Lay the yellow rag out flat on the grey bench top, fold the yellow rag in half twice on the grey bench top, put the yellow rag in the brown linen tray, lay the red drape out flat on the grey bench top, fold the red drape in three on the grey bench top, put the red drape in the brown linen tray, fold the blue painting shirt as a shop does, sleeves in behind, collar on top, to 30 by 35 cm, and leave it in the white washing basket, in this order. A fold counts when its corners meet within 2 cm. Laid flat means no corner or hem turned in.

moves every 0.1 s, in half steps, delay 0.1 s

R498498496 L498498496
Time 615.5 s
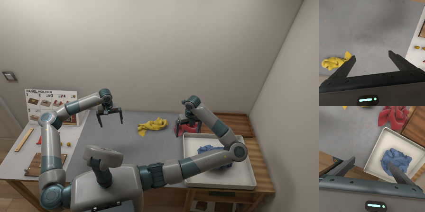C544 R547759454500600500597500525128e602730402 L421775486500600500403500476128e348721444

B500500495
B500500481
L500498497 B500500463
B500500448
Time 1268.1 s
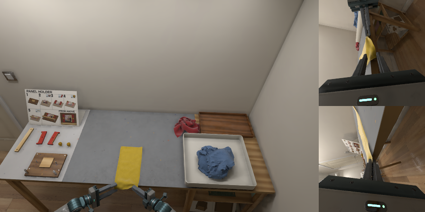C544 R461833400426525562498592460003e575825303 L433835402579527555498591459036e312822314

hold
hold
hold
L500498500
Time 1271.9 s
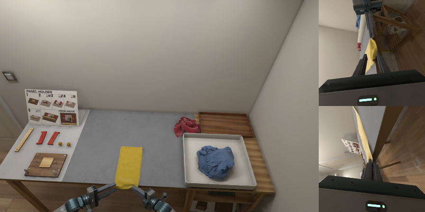C544 R461833400426526562498591459003e574826302 L433829399579526555498592460036e312822312

hold
hold
hold
hold
L500500500
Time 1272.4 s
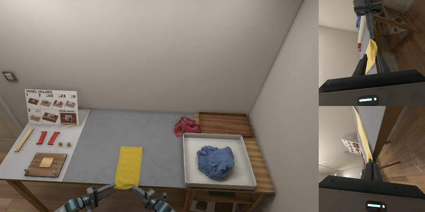C544 R461833400426526562498591459003e574826302 L433828398579526555498591460036e312822311

L501502501
L503504506
L505506507499500499500
L506508511
L508508512
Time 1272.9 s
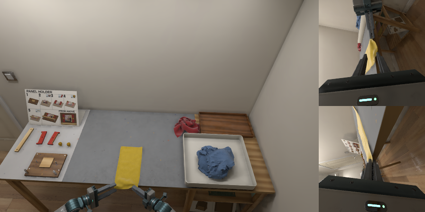C544 R461833400426526562498591459003e574826302 L433829399579526555498591459036e312823312

L506508514
L506506511
L505504510
L503502506
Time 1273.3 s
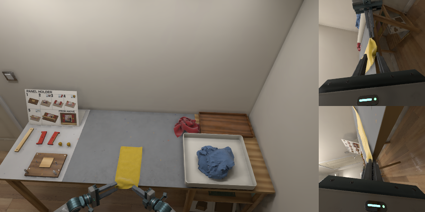C544 R461833400426526562498591459003e574826302 L435830401579526555499591459036e314823314

hold
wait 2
L500498497
L498498493
L497494489501500501500
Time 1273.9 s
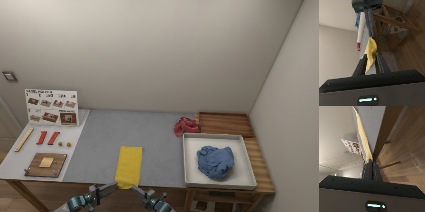C544 R461833400426526562498591459003e574826302 L435831402579526555499591459036e314823314

L495492487
L495490485
L494490483
L495488482
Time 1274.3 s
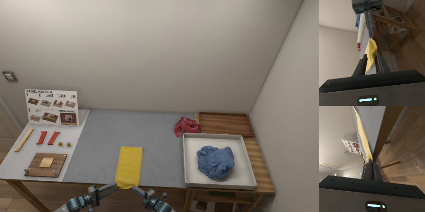C544 R461833400426526562498591459003e574826302 L434830400579526555498591460036e313823313

L495488482
L495490485
L497494489
L498496493
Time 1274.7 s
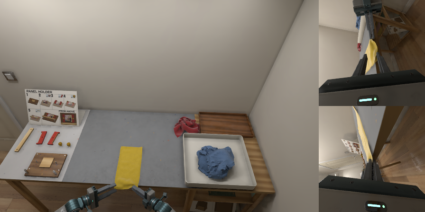C544 R461833400426526562498591459003e574826302 L433828398579526555498591459036e312823311

hold
hold
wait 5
L498498496500498500508
L495500493
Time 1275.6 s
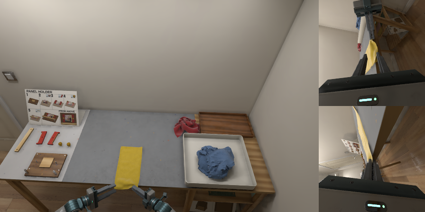C544 R461833400426526562498591459003e574826302 L433828397579526555498591460036e312823310

L492504490
L490510491e496498483
L490516493e498502482
L490520496
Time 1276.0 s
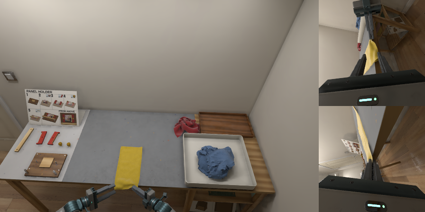C544 R461833400426526562498591459003e574825302 L432829396579526556499591459044e311823308

L493522499e502504489
L496522502
L499518501
L500514500
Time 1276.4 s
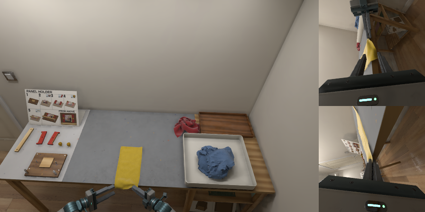C544 R461833400426526562498591459003e574826302 L431833396579526556499591460044e311823306

hold
hold
hold
hold
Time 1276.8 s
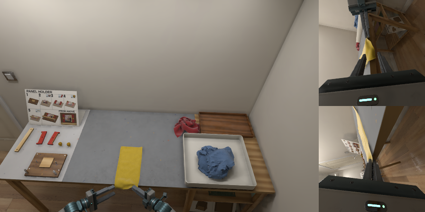C544 R461833400426526562498591459003e574826302 L431834396579526556498591459044e312823306

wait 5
L496498502500500500510
L492498503
L483496509500502500500
L478494512
L478494512
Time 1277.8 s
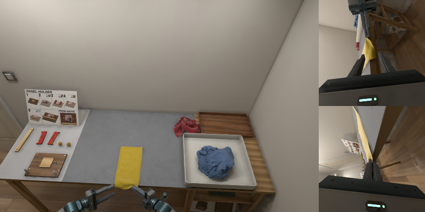C544 R461833400426526562498591459003e574826302 L429834397579526556498591459054e309821307

L483494509
L490496505
hold
L499498501
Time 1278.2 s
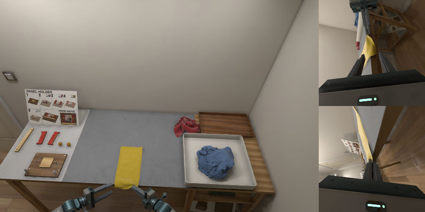C544 R461833400426526562498591459003e574826302 L426833399579526555498591459054e307818309

L500498500
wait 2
L503498500
L509500502
L513500506
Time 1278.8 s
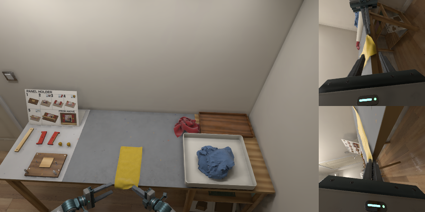C544 R461833400426526562498591459003e574826302 L427833399579526555498591459054e307818309

L516500509
L517502510
L517504510
L516504512
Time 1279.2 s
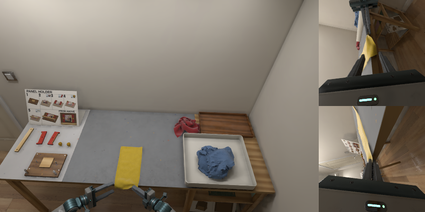C544 R461833400426526562498591459003e574826302 L429834401579526555498591459054e310821311

L516504512
L517502510
L519504509
L519504509
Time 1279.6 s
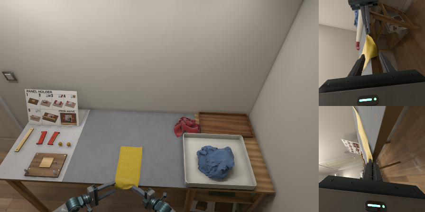C544 R461833400426526562498591459003e574826302 L432835403579526555498591459054e313823313

L517504510
L516502512
L516502512
L513500509
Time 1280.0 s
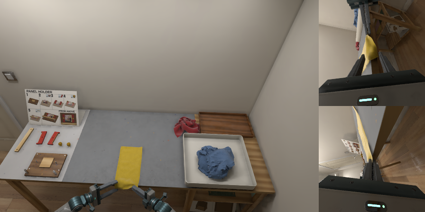C544 R461833400426526562498591459003e574826302 L435836405579526555498591459054e316825315

L509500505
hold
hold
L500498500
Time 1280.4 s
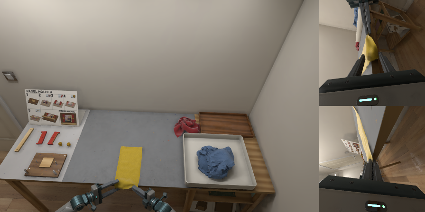C544 R461833400426526562498591459003e574826302 L436836406579526555498591459054e317826316

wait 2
L500498497501500501500
L498496496
L498494493
L499492489
L499490486
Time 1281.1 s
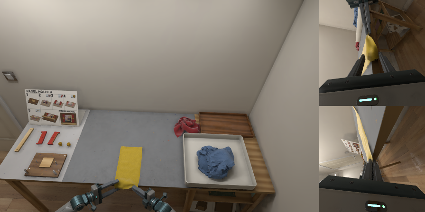C544 R461833400426526562498591459003e574826302 L436835406579526555498592460054e317826315

L501488484
L502488486
L501488487
L501486490
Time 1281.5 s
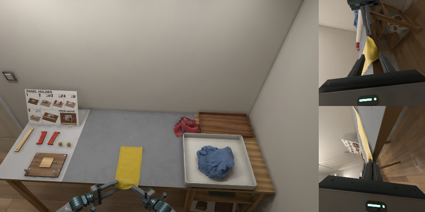C544 R461833400426526562498591459003e574826302 L436834404579526555498592460054e317827314

L501486490
L501486493
L501486493
L500486494
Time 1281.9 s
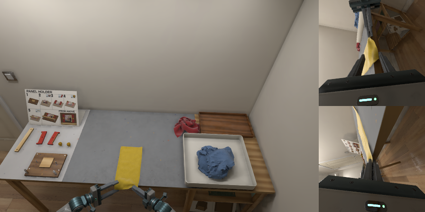C544 R461833400426526562498591459003e574826302 L436832403579526555498592460054e317827313

L501484493
L501484493
L500484494
L498488496
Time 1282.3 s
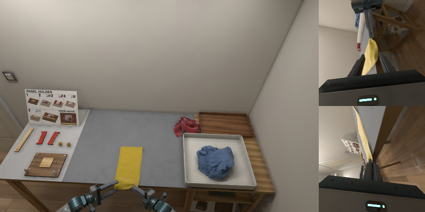C544 R461833400426526562498591459003e574826302 L436830402579526555498592460054e317827313

L500490497
hold
hold
L499498499
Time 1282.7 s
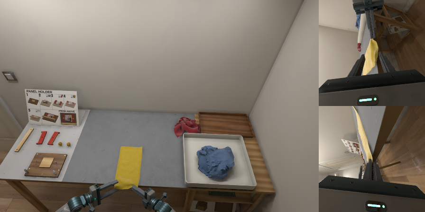C544 R461833400426526562498591459003e574826302 L436828401579526555498592460054e317827313

L499498499
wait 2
L500500497500500500474
L498502496
L498506493
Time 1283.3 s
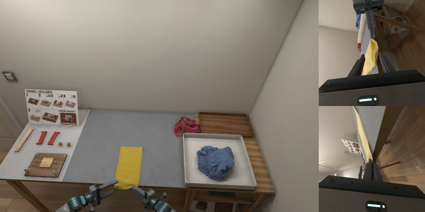C544 R461833400426526562498591459003e574826302 L436828401579526555498592460031e317827313

L498508493499500499500
L498508493
L498504493
hold
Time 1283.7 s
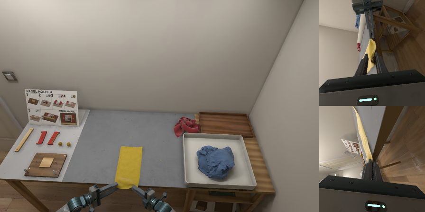C544 R461833400426526562498591459003e574826302 L436830401579526555498591459028e317826312

hold
hold
L500500497500500500472
L501502496
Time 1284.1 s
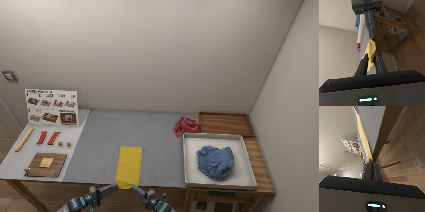C544 R461833400426526562498591459003e574826302 L436830400579526555498591459028e316826311

L501506493
L501508493501500499500
L501508493
L501506496
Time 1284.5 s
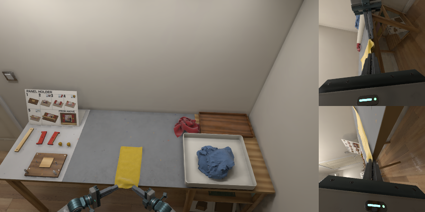C544 R461833400426526562498591459003e574826302 L436831400579526555499591459003e316827310

L500504497
hold
hold
hold
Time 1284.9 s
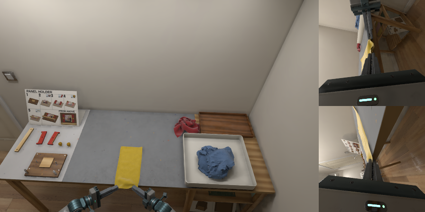C544 R461833400426526562498591459003e574826302 L436832399579525555499592460003e317827310

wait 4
R500488500493500499500 L501490501494500500500
R500476503487500499500 L500476506487500502500
R502454510479500500500 L501456514476500503500
R504436514470500500500 L500440524470500503500
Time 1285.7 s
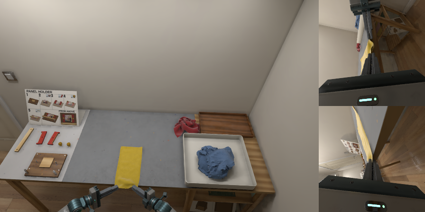C544 R461832400426528561499590457003e574825304 L436831400579527555499590457003e317827311

R504424520466500502500 L500428527465500503500
R502420521463500502500 L500422527465500503500
R501420523465500500500 L500418524465500503500
R500420521465500500500 L501418525466500502500
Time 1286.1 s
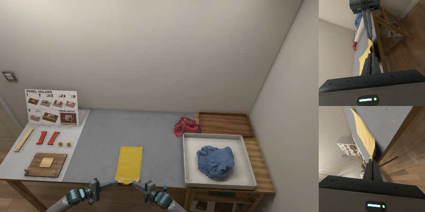C544 R462821403426538555498581441003e575821316 L436821404579538549498581442003e318823325

R502422521466500502500 L503416524466500502500
R505424524466500502500 L504416522466500502500
R504420525467500500500 L501414520466500502500
R503416524467500500500 L499416518467500500500
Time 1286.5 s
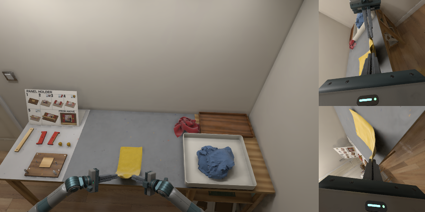C544 R462809407426547547497568427003e575813331 L436808408578547541497568427003e320816342

R502416521469500501500 L499416518467500500500
R501416517469500501500 L501416517467500500500
R499414516469500501500 L502416518469500501500
R495412514469500501500 L504416517469500501500
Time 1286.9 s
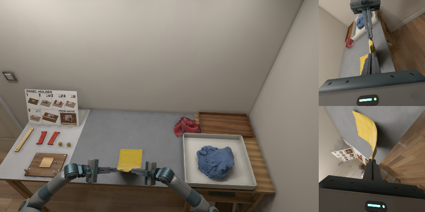C544 R462794412425555537496552415003e572801349 L436793412578555530497552414003e324804361

R495410514469500501500 L502414513469502501500
R498410511469500501500 L502412510469500501500
R500410508469500501500 L500412508469500501500
R502410504469500501500 L500410508470500500500
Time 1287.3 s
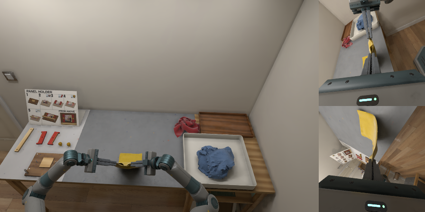C544 R462780414425560527496536407003e569789361 L437779415577560520496536407003e329792373

R503410500470500500500 L500410506470500500500
R503412497470500500500 L501408501472500501500
R502412491472500501500 L500410492472500501500
R502410486472500501500 L499410483473500500500
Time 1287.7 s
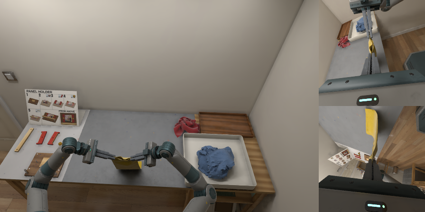C544 R462767415425563517496521402003e566780368 L437767416577563511496521402003e332783380

R500410479475500501500 L497412476475500501500
R499412475475500501500 L496414472476500500500
R499428475480500501500 L496430475480500501500
R498448479486500501500 L499450480486500501500
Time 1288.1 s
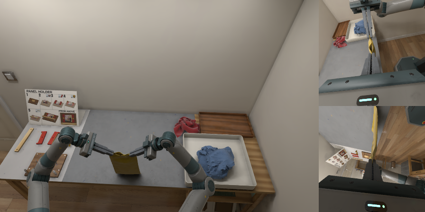C544 R463752412424565506495505400003e563767375 L436751413576564500496505400003e336770386

R498470485 L501470487
hold
hold
R500498497
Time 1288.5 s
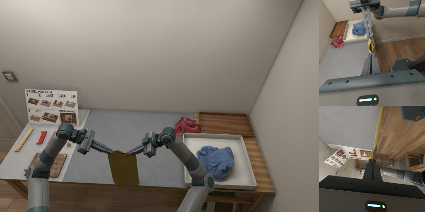C544 R462747410424565504495500400003e562765376 L436746411576565497496500400003e336767388

hold
hold
hold
hold
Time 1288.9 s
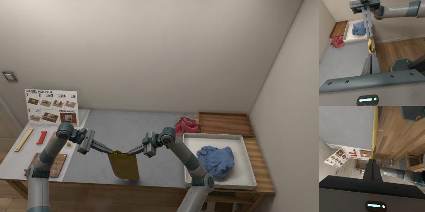C544 R462747410424565504495500400003e562765376 L436746411576565497496500400003e336767388

hold
hold
hold
hold
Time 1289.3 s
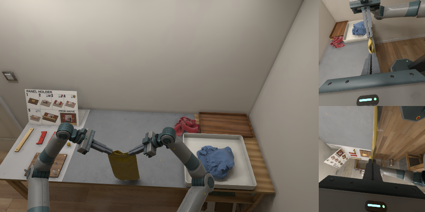C544 R462747410424565504495500400003e562765376 L436746411576565497496500400003e336767388

hold
hold
hold
hold
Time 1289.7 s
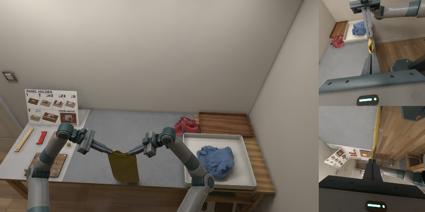C544 R462747410424565504495500400003e562765376 L436746411576565497496500400003e336767388

hold
hold
hold
hold
